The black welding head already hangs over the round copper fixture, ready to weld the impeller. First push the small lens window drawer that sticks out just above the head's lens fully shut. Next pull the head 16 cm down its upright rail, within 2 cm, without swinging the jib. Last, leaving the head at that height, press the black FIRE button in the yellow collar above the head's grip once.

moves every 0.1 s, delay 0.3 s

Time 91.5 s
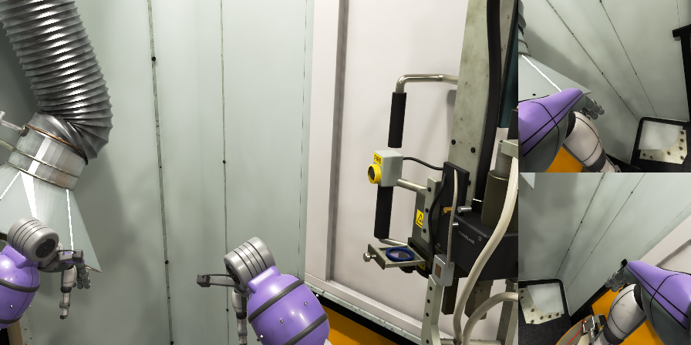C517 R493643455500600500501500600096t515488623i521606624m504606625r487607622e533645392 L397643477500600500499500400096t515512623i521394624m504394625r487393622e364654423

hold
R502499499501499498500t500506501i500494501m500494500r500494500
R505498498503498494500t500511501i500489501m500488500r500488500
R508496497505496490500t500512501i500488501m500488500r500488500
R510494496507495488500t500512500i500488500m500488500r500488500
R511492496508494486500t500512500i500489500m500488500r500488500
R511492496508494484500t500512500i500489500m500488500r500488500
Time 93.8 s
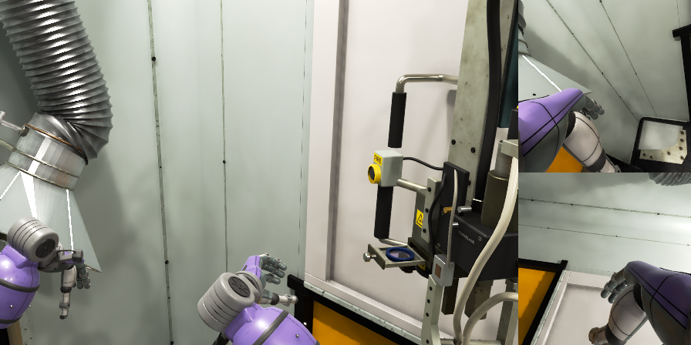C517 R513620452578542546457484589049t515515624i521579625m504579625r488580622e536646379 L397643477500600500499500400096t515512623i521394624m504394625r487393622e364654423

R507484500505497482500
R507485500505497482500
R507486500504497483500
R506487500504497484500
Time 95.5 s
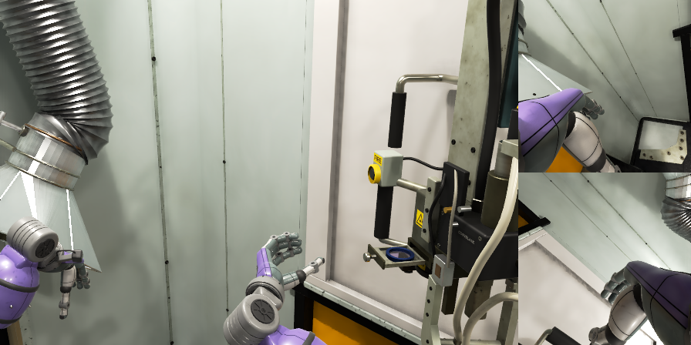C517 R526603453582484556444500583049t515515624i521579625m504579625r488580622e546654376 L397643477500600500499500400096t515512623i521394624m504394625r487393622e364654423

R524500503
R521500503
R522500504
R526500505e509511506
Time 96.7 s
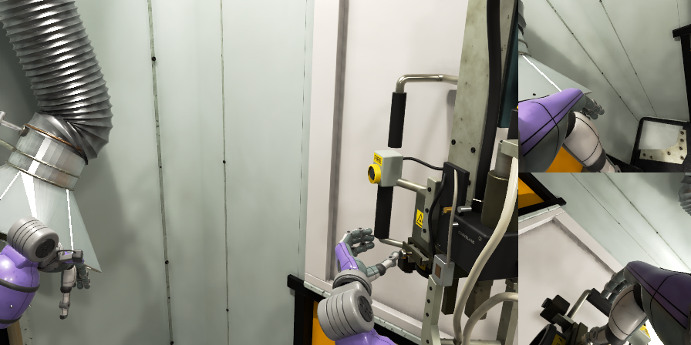C517 R562602458582485556444500583049t515515625i521579625m504579625r488580622e558668379 L397643477500600500499500400096t515512623i521394624m504394625r487393622e363654423

R505500501
Rt500498500
R499499502
R490496504
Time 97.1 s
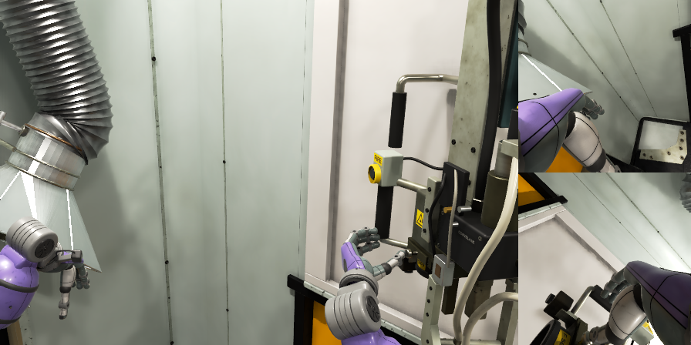C517 R564602458582484556444500583048t515516625i521579625m504579625r488580622e559669379 L397643477500600500499500400096t515512623i521394624m504394625r487393622e363654423

R484489511500499500500
R483483521
R491482528t500501500
R503485531
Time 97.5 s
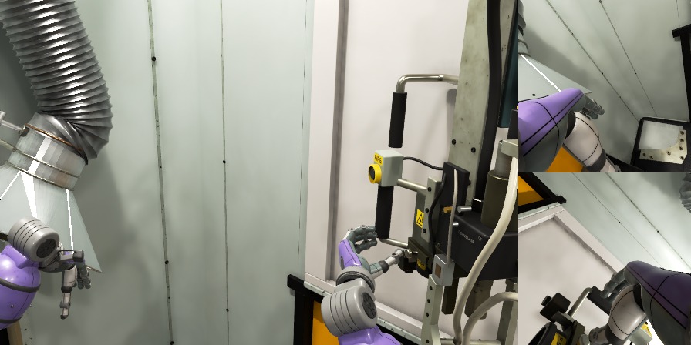C517 R561600460582485556444500583050t515514625i521579625m504579625r488580622e556665380 L398643477500600500499500400096t515512623i521394624m504394625r487393622e364654423

R512490528
R515494521
R514496515
R512498510
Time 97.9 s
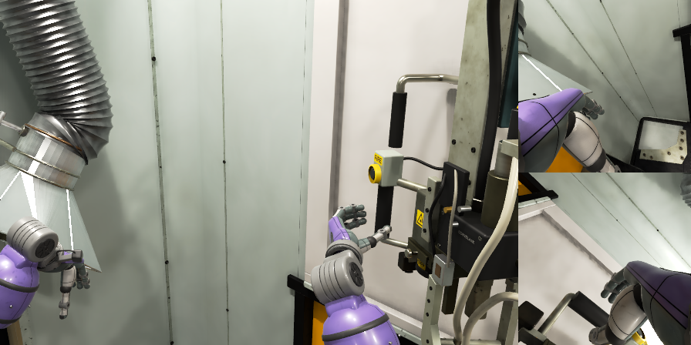C517 R560594472581485556443500582050t515514625i521579625m504579625r488580622e551658385 L397643477500600500499500400096t515512623i521394624m504394625r487393622e363654423

R508500506
R504500503
hold
hold
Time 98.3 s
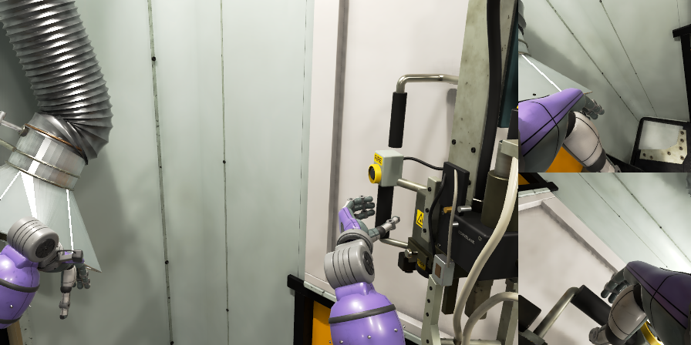C517 R566593478581485556443500582049t515514625i521579625m504579625r488580622e548656390 L397643477500600500499500400096t515512623i521394624m504394625r487393622e363654423

Ri500499500r500499500
Rt500506500i500494500m500494500r500494500
R500500500t500512500i500488500m500489500r500488500
R499500500t500512500i500488500m500488500r500488500
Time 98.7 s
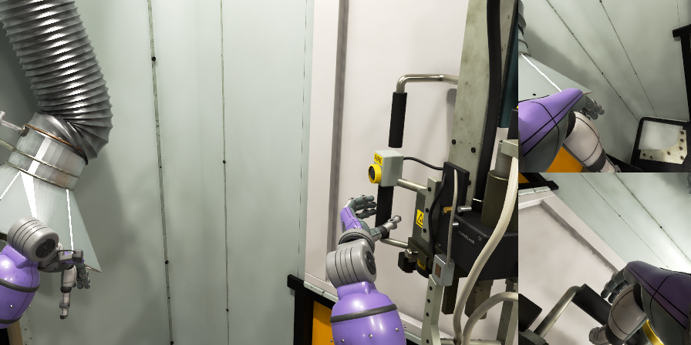C517 R566592478581484556443500582049t515514625i521579625m504579625r488580622e548656390 L397643477500600500499500400096t515512623i521394624m504394625r487393622e363654423

Rt500512500i500488500m500488500r500488500
Rt500500499i500499500m500500499r500495500
Rt501512496i500494498m500498498
Rt503525491i499489495m500496497r500496499
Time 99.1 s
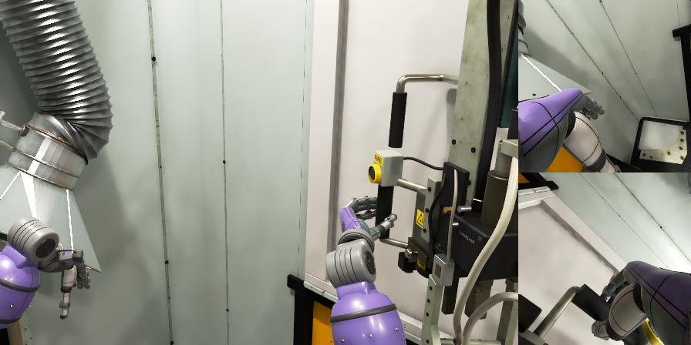C517 R566592478581484556443500582029t515525625i521569626m504569626r488568622e548656390 L397643477500600500499500400096t515512623i521394624m504394625r487393622e363654423

Rt503531489i499484495m500493498r500494498
R500500499t503529490i499484495
Rt503529489i500483494m501491497
R500502499r501494498
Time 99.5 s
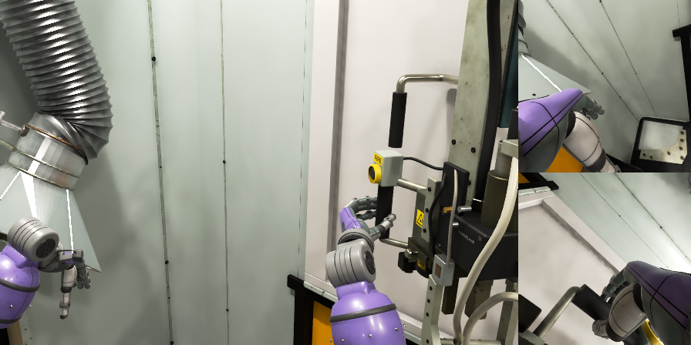C517 R566592478581484556443501582026t515526624i521567625m504568625r487567622e548656390 L397643477500600500499500400096t515512623i521394624m504394625r487393622e363654423

R500504499
R500508500i499483495
R501511500
R501516500
R501521501
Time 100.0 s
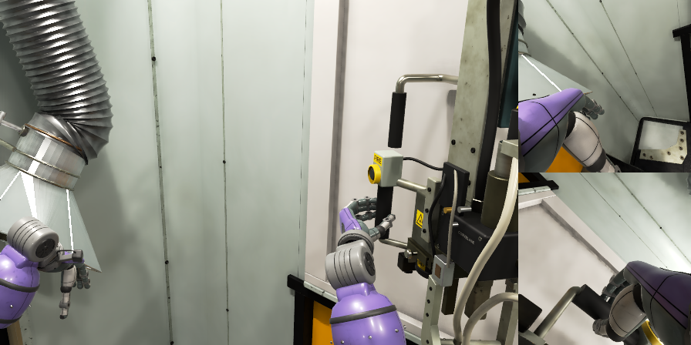C517 R565593478581483556443500582026t514527624i521567625m504568625r487567622e549657389 L397643477500600500499500400096t515512623i521394624m504394625r487393622e363654423

R501526501
R501531500
R501535501e518526497
R501537501
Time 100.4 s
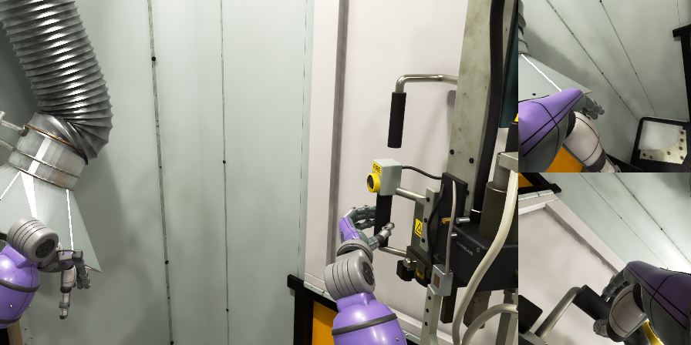C517 R565600478581483556443500582026t514527624i521567625m504568625r487567622e554662387 L397643477500600500499500400096t515512623i521394624m504394625r487393622e363654423

R501537501t506529489
R501537501
R501536501
R501532501
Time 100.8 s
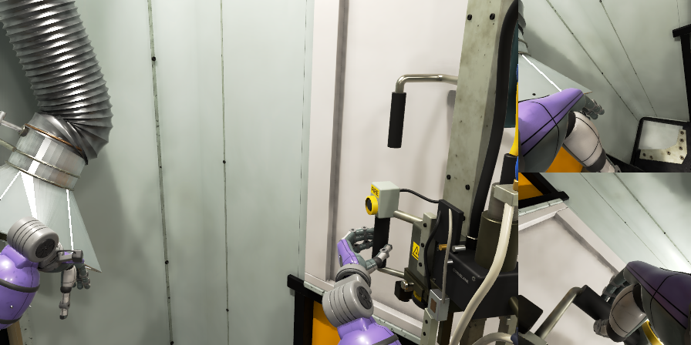C517 R565612478581483556443500582026t513527624i521567625m504568625r487567622e559670386 L397643477500600500499500400096t515512623i521394624m504394625r487393622e364654423

R501526501
R501521501
R501517501
R501515501
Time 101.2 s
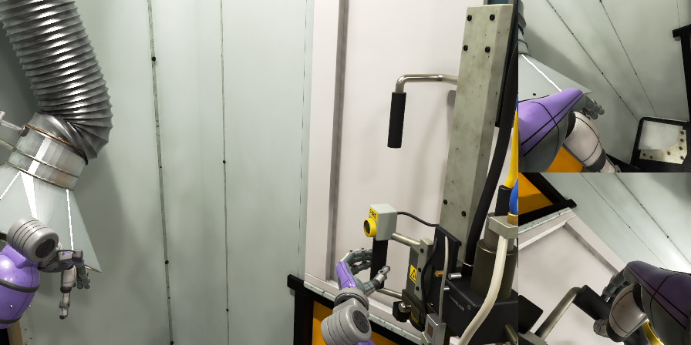C517 R565624478581483556443500582026t513527624i521567625m504568625r487567622e564680385 L397643477500600500499500400096t515512623i521394624m504394625r487393622e364654423

hold
hold
R501503501
R502502501t507529489
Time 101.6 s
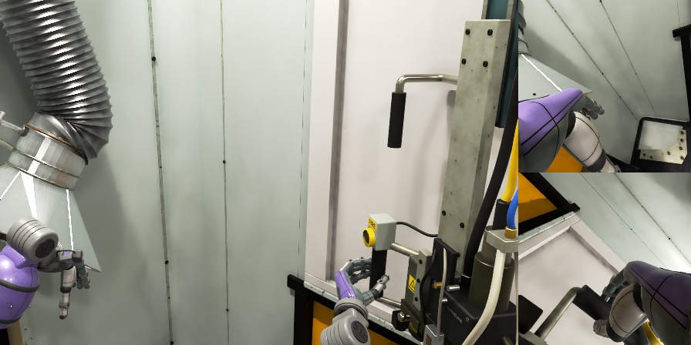C517 R565629478581483556443500582026t513527624i521567625m504568625r487567622e566684385 L397643477500600500499500400096t515512623i521394624m504394625r487393622e364654423

hold
hold
Rt506528491m499492498
R501502501t503514497i500492498m500496499r500497499
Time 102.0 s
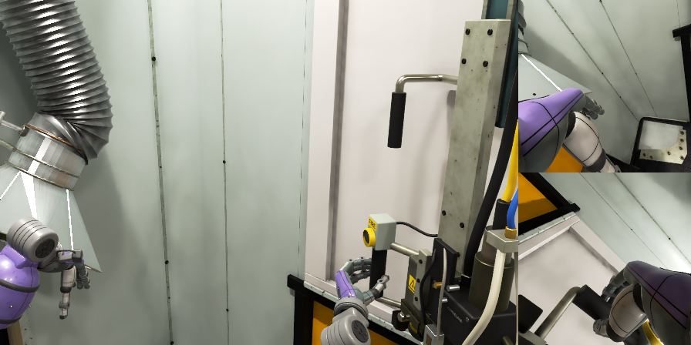C517 R565628478581484556443500582026t514527624i521567625m505568625r487567622e566684385 L397643477500600500499500400096t515512623i521394624m504394625r487393622e364654423

Rt500499500i500501500m501500500r500501500
R502501500m501501500
Rt500499500i500502500m500502500r500502500
Rt500499500i500502500m500502500r500502500
R500501500t500497500i500503500m500503500r500503500
R493499497t501491500i500508500m500509500r501507500
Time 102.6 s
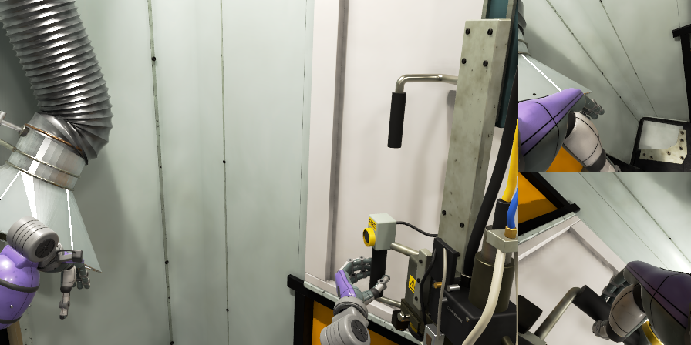C517 R565628478581484556443500582030t514524624i521569625m505570625r487568622e566683385 L397643477500600500499500400096t515512623i521394624m504394625r487393622e364654423

R485496493t501487500i500513500m499514500r500512500
R475490492t501484500i500516500m499517500r500516500
R467485494t500488500m500511500r500513500
R464479499t500493500m500505500
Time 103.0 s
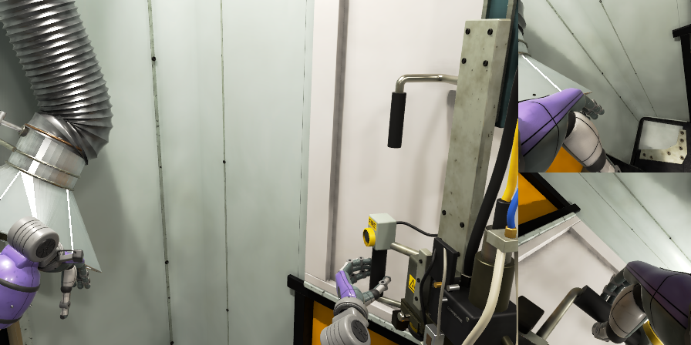C517 R564628477581485556443500582042t514519624i521575626m505576625r488574622e566682384 L397643477500600500499500400096t515512623i521394624m504394625r487393622e364654423

R465473504e481465507
R470469510
R475468514
R491471517
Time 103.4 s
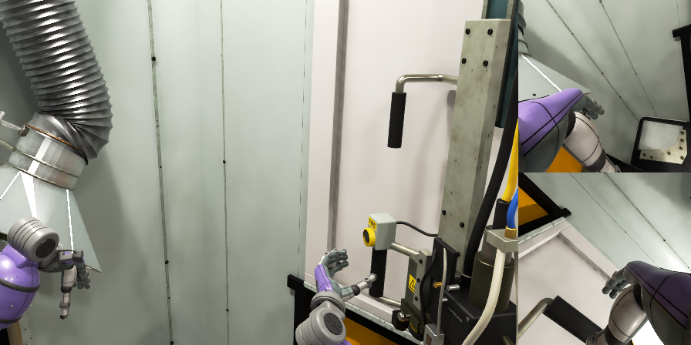C517 R550620475581484556443500582069t515505624i521589626m504590625r488589622e559669385 L397643477500600500499500400096t515512623i521394624m504394625r487393622e364654423

R506475517
R515487513
R517497506
R514502502
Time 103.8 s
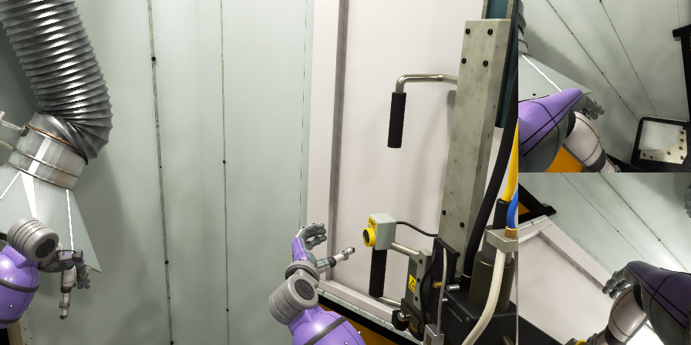C517 R542608480582485556444500583070t515504624i521589626m504590625r488589622e551659389 L397643477500600500499500400096t515512623i521394624m504394625r487393622e363654423

R509502501
R507502502
R507502502
hold
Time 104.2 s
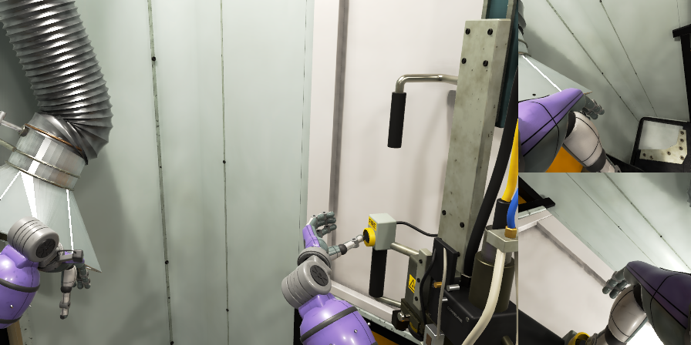C517 R548605484581485556443500582070t515504624i521589626m504590625r488589622e551659391 L397643477500600500499500400096t515512623i521394624m504394625r487393622e363654423

R502501500
R492501498t502499500
R481501495
R471501490
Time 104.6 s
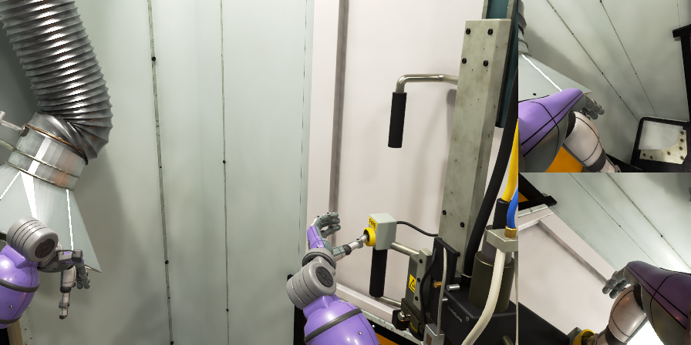C517 R550606485581484556443500582069t514505624i521589626m504590625r488589622e551660390 L397643477500600500499500400096t515512623i521394624m504394625r487393622e363654423

R465502486
R465503482e494494496
R470504481
R477504484t499500500
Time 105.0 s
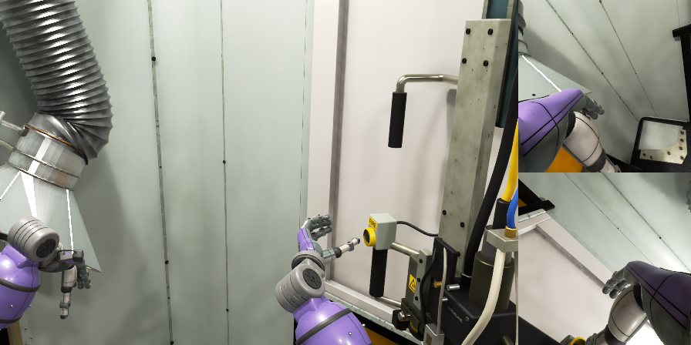C517 R541606481581484556443500582070t515504624i521589626m504590625r488589622e549657389 L397643477500600500499500400096t515512623i521394624m504394625r487393622e363654423

R483503488
R491502494
hold
R500500500
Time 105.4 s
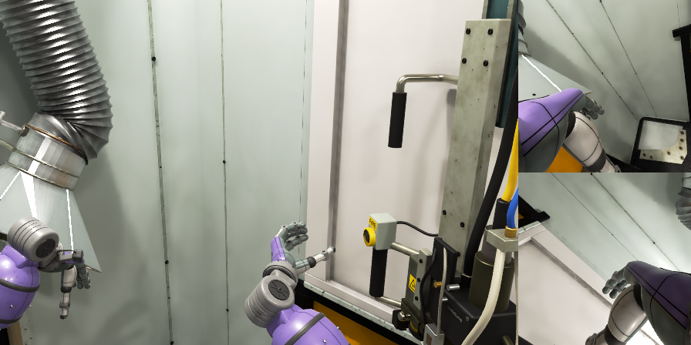C517 R529608474581484556443500582070t515504624i521589626m504590625r488589622e547655386 L397643477500600500499500400096t515512623i521394624m504394625r487393622e364654423

hold
hold
hold
hold
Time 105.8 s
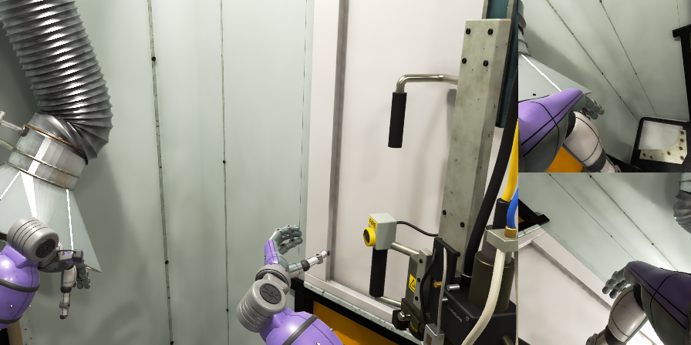C517 R527608473581484556443500582070t515504624i521589626m504590625r488589622e547655386 L397643477500600500499500400096t515512623i521394624m504394625r487393622e364654423

hold
hold
hold
hold
